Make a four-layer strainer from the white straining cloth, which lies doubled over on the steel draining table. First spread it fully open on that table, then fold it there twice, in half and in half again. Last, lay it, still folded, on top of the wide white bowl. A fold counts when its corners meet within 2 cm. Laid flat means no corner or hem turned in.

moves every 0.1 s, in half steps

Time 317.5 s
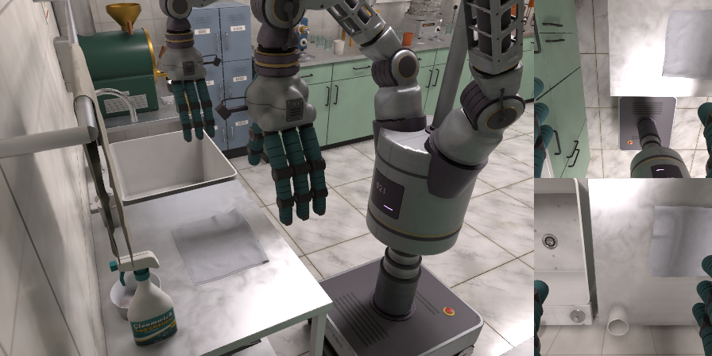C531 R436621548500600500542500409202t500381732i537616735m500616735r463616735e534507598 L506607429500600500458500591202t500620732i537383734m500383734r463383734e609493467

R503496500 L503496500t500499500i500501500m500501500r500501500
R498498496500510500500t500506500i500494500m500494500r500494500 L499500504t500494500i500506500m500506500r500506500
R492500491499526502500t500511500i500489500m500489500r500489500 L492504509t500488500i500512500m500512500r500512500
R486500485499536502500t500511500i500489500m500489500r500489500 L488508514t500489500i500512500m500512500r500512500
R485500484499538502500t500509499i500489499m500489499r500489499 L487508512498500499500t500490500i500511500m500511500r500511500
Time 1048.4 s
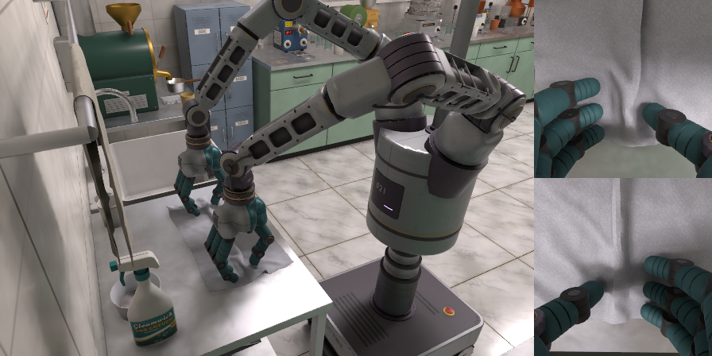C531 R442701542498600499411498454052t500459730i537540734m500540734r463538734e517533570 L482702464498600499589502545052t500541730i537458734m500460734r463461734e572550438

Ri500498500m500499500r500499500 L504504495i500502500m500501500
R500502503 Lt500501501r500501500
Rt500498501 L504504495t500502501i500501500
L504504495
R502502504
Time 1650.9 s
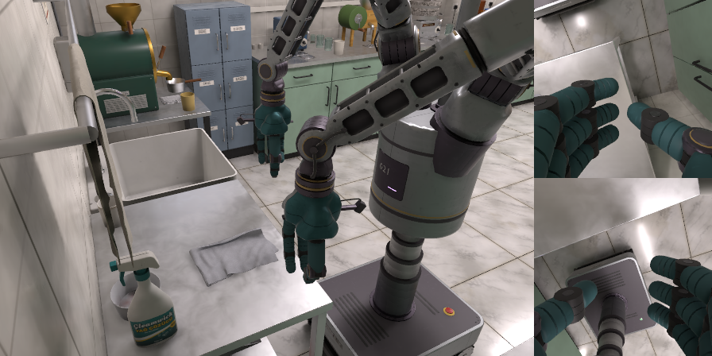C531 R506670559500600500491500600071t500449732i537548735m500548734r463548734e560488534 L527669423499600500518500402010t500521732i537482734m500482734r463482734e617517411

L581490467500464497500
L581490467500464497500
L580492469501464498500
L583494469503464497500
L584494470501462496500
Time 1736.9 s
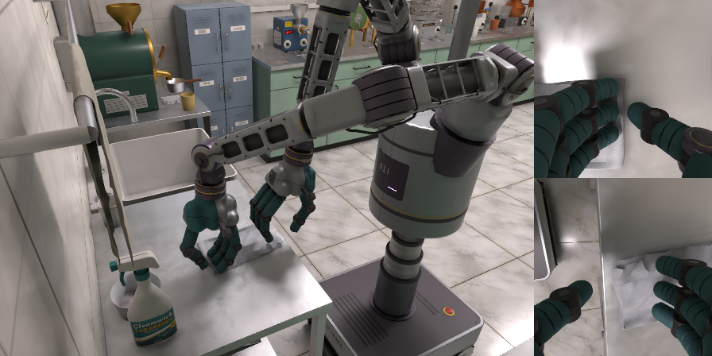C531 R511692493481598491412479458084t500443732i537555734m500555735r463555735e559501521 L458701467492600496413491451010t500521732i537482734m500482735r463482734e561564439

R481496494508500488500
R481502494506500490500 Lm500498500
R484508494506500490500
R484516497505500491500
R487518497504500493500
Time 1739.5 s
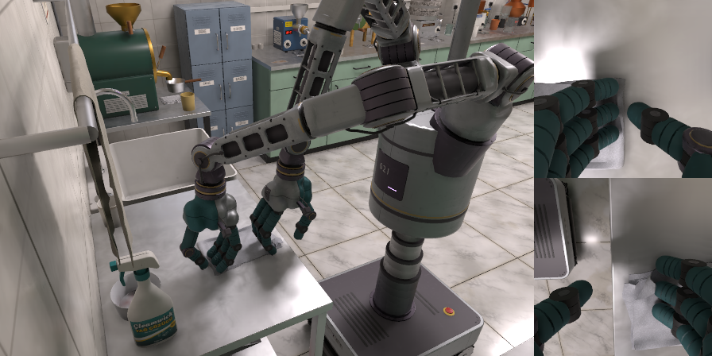C531 R514701492493600498410493457084t500443732i537555734m500555735r463555735e559511513 L458701466492600496413491451010t500521732i537482734m500482735r463482734e561564439

R520498501
R520496501
R520498501
R519498503r500499500
R517498504
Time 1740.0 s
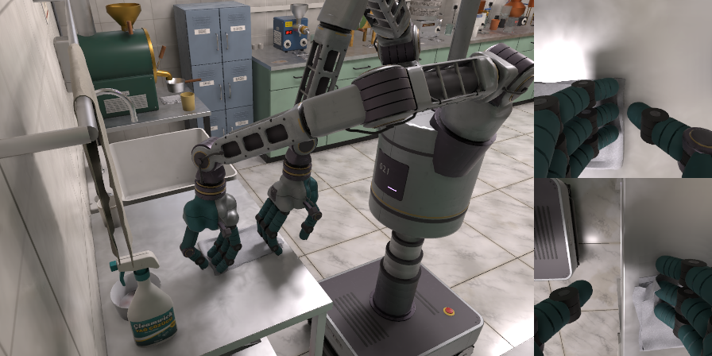C531 R519701492493600498410492457085t500443732i537555734m500556735r463559735e560510512 L458701467492600496413491451010t500521732i537482734m500482735r463481735e561564439

R517498504r500496499
R517500504r500494499
R516500506m500499500r500492499
R516502506r500490499 L502502501500500500500m500500499r500502500
Rr500490499 Lm500501499
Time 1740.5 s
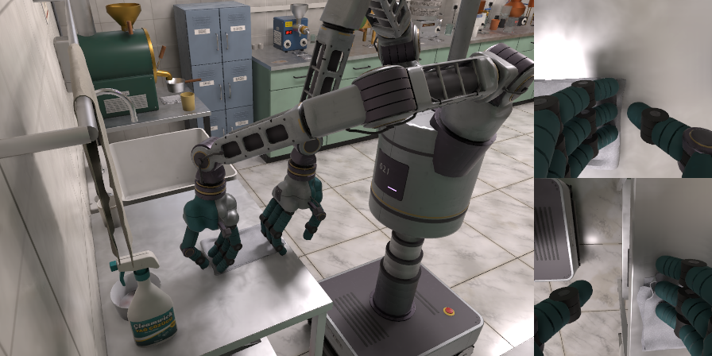C531 R522701492492600497410492457086t500443732i537555734m500557735r463561735e561509512 L458701467493600497413492451012t500521732i537482734m500480735r463481735e561564439

Rr500489498 L499502502m500502499
Rm500497499r500488498 Lr500503499
Rr500494499 Lm500502500
Rm500496500r500500501 Lm500503500
Rm500496500r500502501 Lr500501500
R500496503m500495500 L502500501
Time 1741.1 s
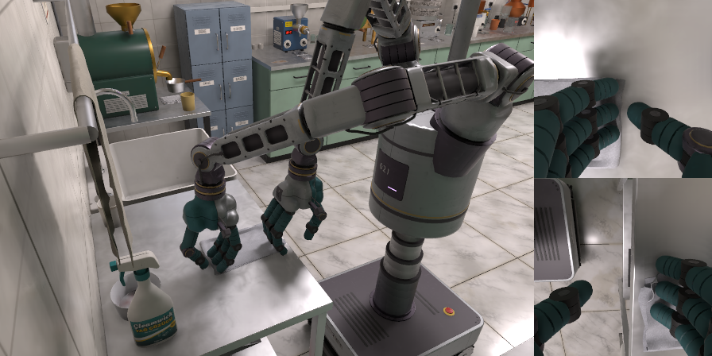C531 R522701492492600497410492457087t500443732i537555734m500557734r463553734e561509512 L458701467493600496413492451010t500521732i537482734m500482735r463483734e561565439

R499494502r500502500 L502502501i500501500
R500494500m500495500 L502502501
Rr500502500
R502496501 Lr500499500
R503496503m500501500
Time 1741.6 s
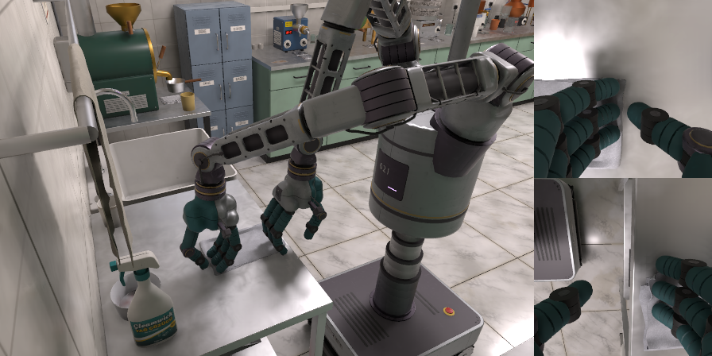C531 R522701492493600498410493457082t500443732i537555734m500553734r463555734e562509512 L458701467492600496413492451009t500521732i537483734m500484734r463484734e561565439

R507498504m500502500 Li500499501
R512498505 Lm500499500r500498501
R513498506m500502500
R516498506
R518498507r500497500 L503502503
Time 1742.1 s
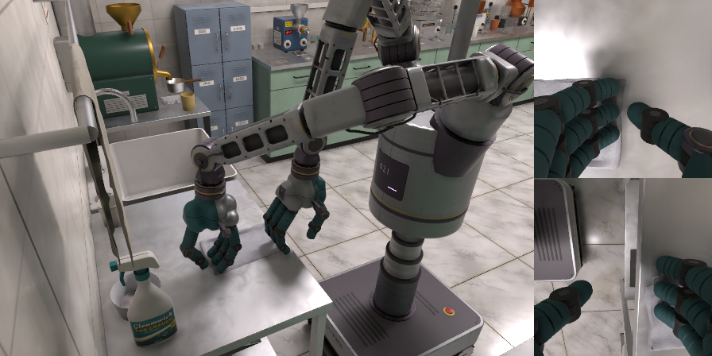C531 R525701493493600498410492457085t500443732i537555734m500555734r463559735e562508512 L458701467492600496413492451010t500521732i537483735m500483734r463483735e561565439

R518498507 Li500498500
R518498507r500494499
R513498506 Lr500499500
R513498506
R513496506r500499500 Lm500499500
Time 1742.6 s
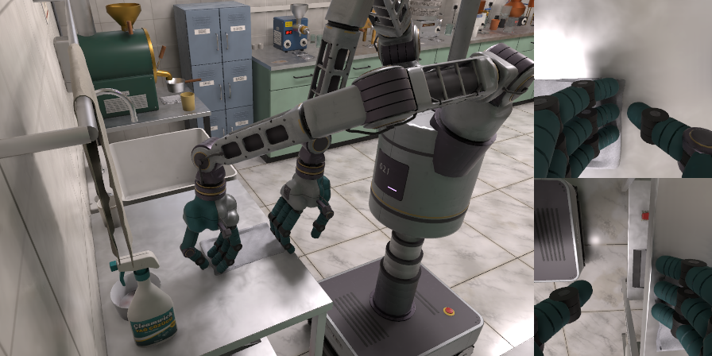C531 R529701494493600498410493457085t500443732i537555734m500556734r463554734e563507512 L458701467492600496413491451010t500521732i537482734m500483734r463482734e561565439

Rr500501500 Lr500498501
Li500499501
Lm500499501
hold
R500496503t500503499i500497500m500497500r500498500
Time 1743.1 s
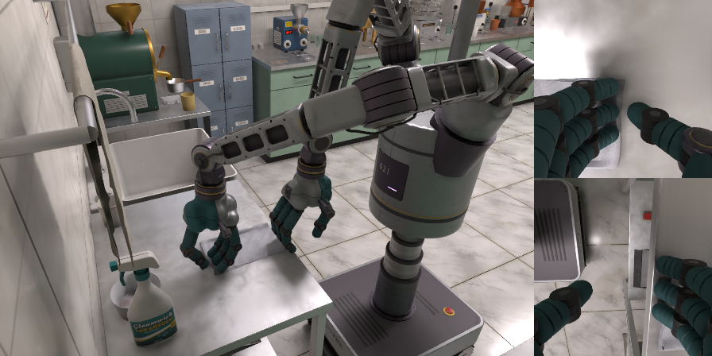C531 R529701494493600498410493457085t500443732i537555734m500555734r463555734e563507513 L458701467492600496413491451010t500521732i537482735m500482734r463482734e561565439

R502488507497500503500t500509499i500492500m500492500r500492500
R503478508496500505500t500511500i500488500m500488500r500488500
R505474510498500506500t500501500i500499500m500499500r500500501
R505474510498500506500t500504500i500498500m500498500r500499500
R503474508496500507500t500503500i500496500m500496500r500497500
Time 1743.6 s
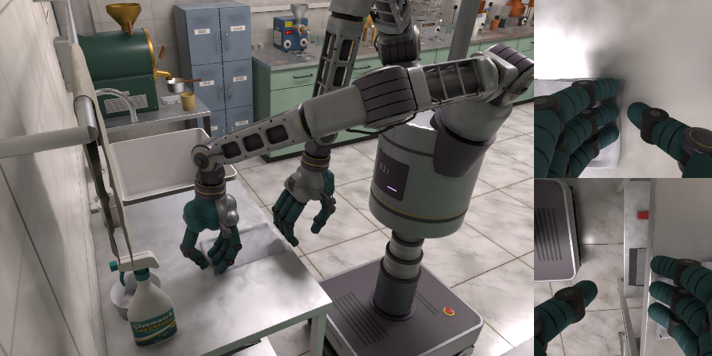C531 R530696496488599495410487458070t500450732i537548735m500548734r463549735e564502516 L458701467492600496413491451010t500521732i537482735m500482734r463482735e561565439

R502474510498500506500t500503500i500498500m500498500r500497500
R502474510498500506500t500504499i500497499m500497499r500497499 Lr500499501
R503476508498500506500t500502500i500498500m500498500r500497500
R505484507t500502500m500499500r500499500
Rm500499501r500499501 Li500499500
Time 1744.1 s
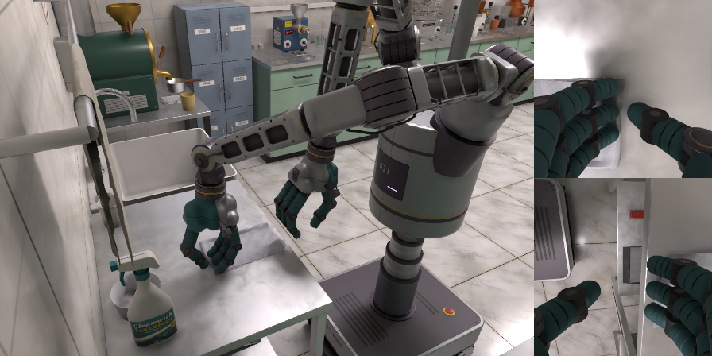C531 R530691497484598493411482458062t500454732i537543734m500544734r463544734e566497520 L458701467492600496413491451010t500521732i537482735m500482735r463482735e561565439

Rt500501500
Rt500504500i500498500m500498500r500498500
R499496502500504500500t500502500i500497500m500497500r500497500
R496496502500516500500t500507500i500492500m500492500r500492500
R496498502500530500500t500511500i500488500m500488500r500487500
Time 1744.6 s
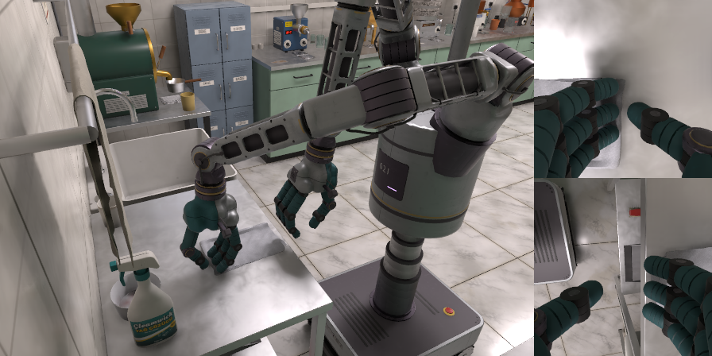C531 R529691497484598494408483465052t500459731i537538734m500539735r463539735e568497519 L458701467492600496413491451010t500521732i537482734m500482735r463482735e561565439

R494498500500536500500t500511500i500488500m500488500r500487500
R493498502500538500500t500511501i500488500m500487500r500487500
R493496502498538499500t500511501i500488500m500487500r500487500 Lr500499500
R493496502500536500500t500511500i500488500m500487500r500488500e547520461
R492496503501536498500t500506500i500495500m500494500r500494500
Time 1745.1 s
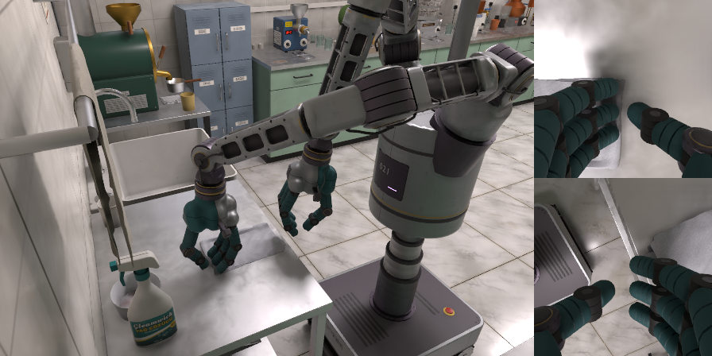C531 R528691498484599500401484499016t500476732i537519735m500519735r463519735e577500511 L458701467492600496413492451010t500521732i537482734m500482734r463482734e561565439

R494498500501536498500t500506500i500495500m500495500r500495500 Li500500501
R492498501500536500500t500502499i500499499m500498499r500498499
R492498503502538501500t500504498i500497499m500497499r500497499
R492498503502538501500t500501500i500499500m500499500
R493498502500536500500t500503500i500499500m500498500r500498500 Li500499500m500498501
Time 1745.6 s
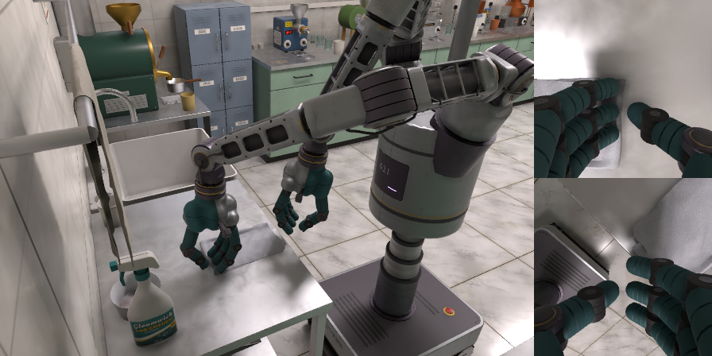C531 R525691498487599505407486533008t500480731i537517734m500516734r463516734e590506501 L458701467492600496413491451010t500521732i537483735m500482734r463482734e561565439

R492498503500536500500t500505499i500498500m500497499r500497499
R490498502500536500500t500501500i500500501m500501500r500501500
R492498503500536500500m500501500e530540468 Lr500498501
R492498503500536500500i500501500r500502501e525540471 Li500499500
R490498502500536500500t500499501
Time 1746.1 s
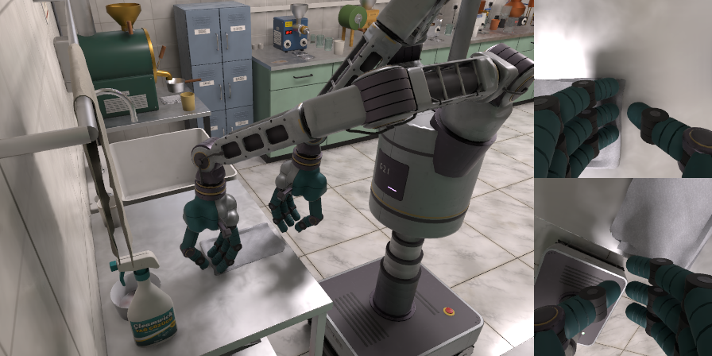C531 R523691498491599509423487563006t500482731i537516735m500516734r463516734e598514494 L458701467492600496413491451010t500521732i537482734m500482735r463482734e561565439

R489498504500538500500
R490498502500538500500
R492498503500536500500
R492498503500534500500 Li500499501
R490498502500534500500 Lr500499501
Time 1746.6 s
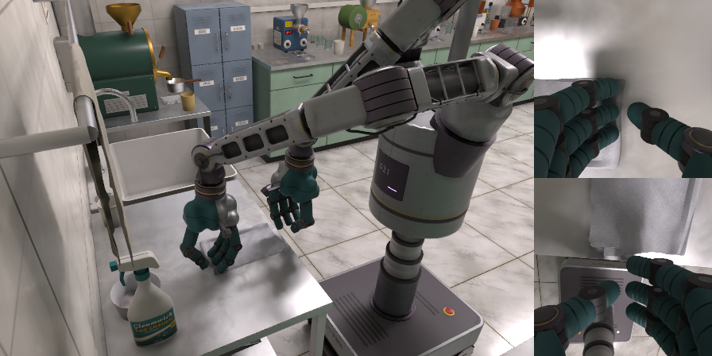C531 R521691498495599512449487585007t500481732i537517734m500516734r463516735e600521490 L458701467492600496413491451010t500521732i537482735m500482735r463482735e561565439

R489498504500534500500
R490500502498530499500
R490498502498528499500e491526489
R492498503500526500500e494526489
R493498502500522500500e491522492
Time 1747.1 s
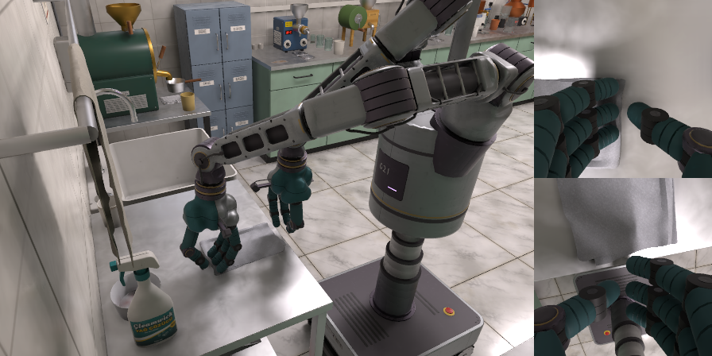C531 R518691498500599513474488596007t500481732i537517734m500516734r463516735e599527488 L458701467492600496413491451010t500521732i537482735m500482735r463482735e561564439

R493498502500520500500
R493498502500518500500 Li500499500
R493500502500516500500
R494500500498514499500
R494498500497510500500
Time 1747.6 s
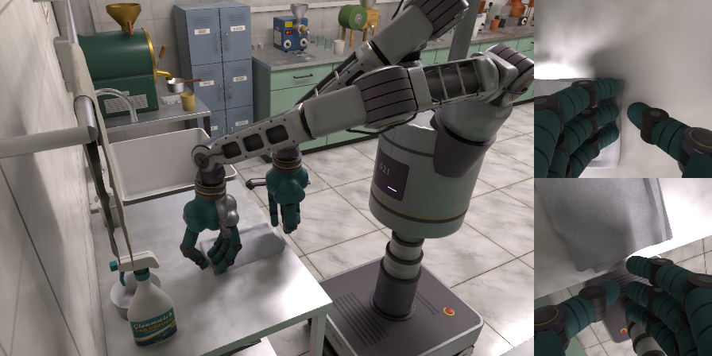C531 R516692498502599512489488599007t500481732i537517734m500516734r463516735e598530487 L458701467492600496413491451010t500521732i537482735m500482735r463482735e561565439

R494498500499508502500
R496498502
R496500502500502500500 Lr500499500
R494504500
R496514499
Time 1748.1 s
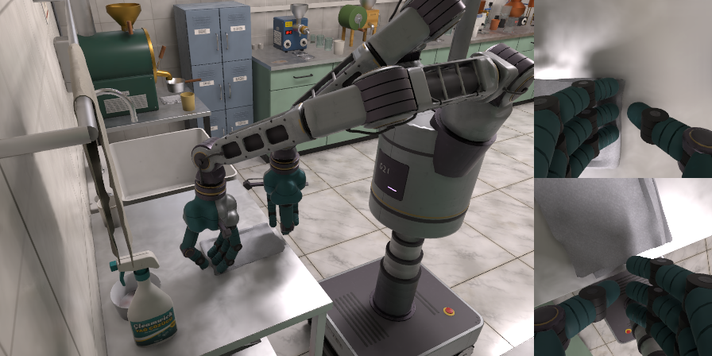C531 R515693497502599512492488599007t500481732i537517734m500516734r463516735e596531487 L458701467492600496413491451010t500521732i537482735m500482735r463482734e561565439

R497522500
R499528502
R497528503
R499516502e488522495
R499502502e495514496
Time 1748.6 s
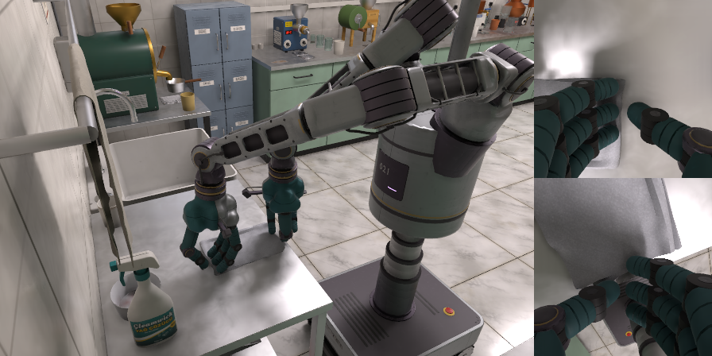C531 R514699497503599512492488599007t500481732i537517734m500516734r463516735e593536485 L458701467492600496413491451010t500521732i537482735m500482735r463482734e561564439

hold
hold
Lm500498500
hold
R502500501
R502504501
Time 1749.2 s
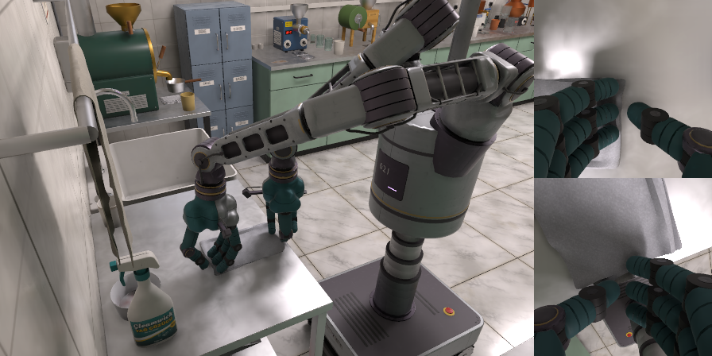C531 R514700497502599512492488599007t500481732i537517734m500516734r463516735e594536485 L458701467492600496413491451011t500521732i537482734m500482734r463482734e561564439

R502506504 Lm500499501
R502504504
R502504504500498500500
R503506503
R503506503 Lr500499501
Rt500498501
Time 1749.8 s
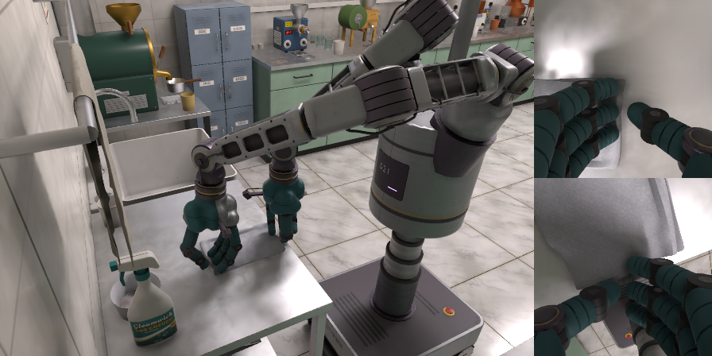C531 R514701497502599512492488599005t500483731i537517734m500516734r463516735e593536485 L458701467492600496413491451010t500521732i537482734m500482734r463482735e561565439

hold
hold
R502506507498498499500t500494502i500502501m500503501r500502500
R501506511498496499500t500492502i500503501r500503500 Lm500499501
R499506513498496499500t500490502i500505501m500505501r500504500
R499506513498496499500m500502500r500502500
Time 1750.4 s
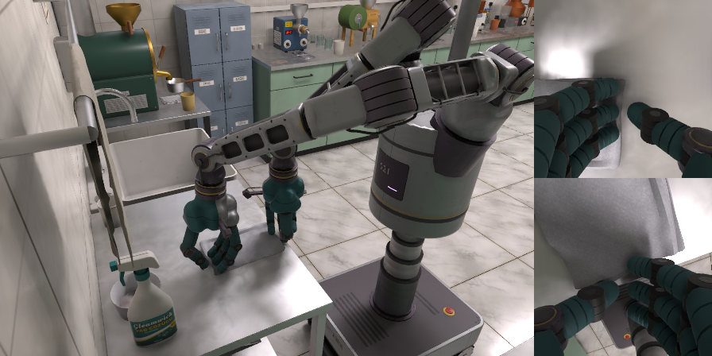C531 R514701498502599510489490599012t500479731i537518734m500519735r463519735e592535486 L458701467492600496413491451010t500521732i537482734m500482735r463482735e561565439

R501506511498496499500t500489502i500508501m500504500r500504500 Lr500498501
R501506511498496499500t500490502r500502500
R501506511498498499500t500488502i500509501m500504500r500504500
R499506510498498499500t500489502
R499506510t500487502i500510501m500504500r500505500
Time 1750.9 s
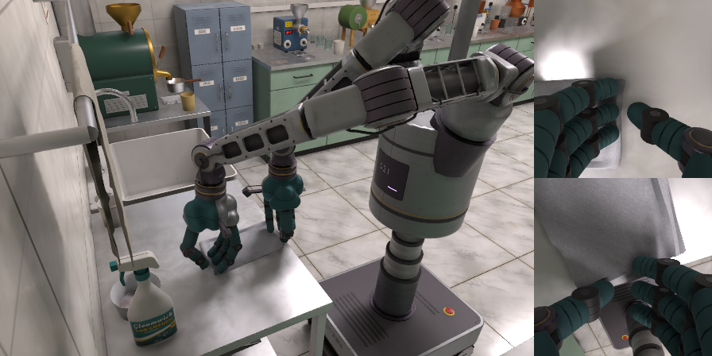C531 R513701500502600508486493599023t500472731i537525734m500524735r463524735e588532488 L458701467492600496413491451010t500521732i537482734m500482735r463482735e561565439

R501506508500498500500t500488502i500509501
R502506507t500489502 Lm500498501
R503506505501500498500
Rt500498501i500501500m500498499r500498499
Rt500504500i500497500m500496499r500496499 Lr500498500
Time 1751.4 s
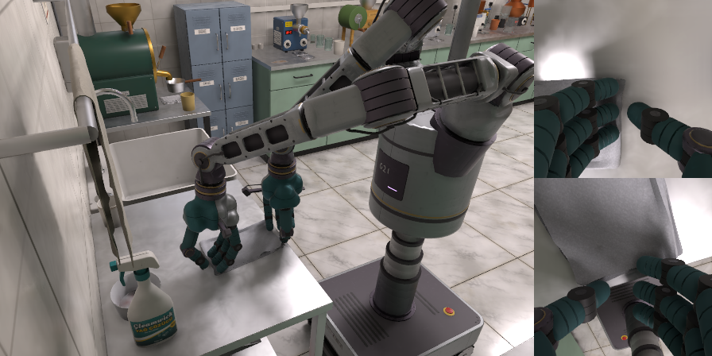C531 R513701500502600507485493599029t500468731i537530734m500525735r463526734e587531489 L458701467492600496413491451010t500521732i537482734m500482735r463482735e561565439

Rt500506499i500496499m500495499
Rm500497499
Rt500504499m500498499r500498499
Ri500498500r500498500
Rm500499500r500499500 Lr500499501
Rt500499500
